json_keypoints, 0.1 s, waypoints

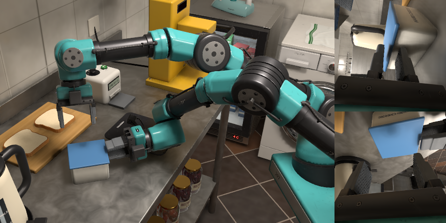R 806 -189 159, -2 34 -94, -100 -10 -1, 76. L 719 -161 66, 98 17 -7, -7 -2 -100, 23. Camera 732 737 794, -16 -82 -55, -98 17 3
{"right": {"points": [808.9, -230.7, 272.1, 853.9, -184.7, 160.0, 758.6, -194.0, 158.9]}, "left": {"points": [600.9, -181.0, 74.5, 717.3, -161.1, 44.0, 720.5, -160.5, 87.0]}}

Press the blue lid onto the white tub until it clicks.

{"right": {"points": [811.9, -246.2, 282.1, 865.1, -199.1, 169.9, 752.0, -211.0, 169.0]}, "left": {"points": [581.1, -176.4, 74.2, 696.6, -157.8, 28.5, 701.9, -156.9, 102.5]}}
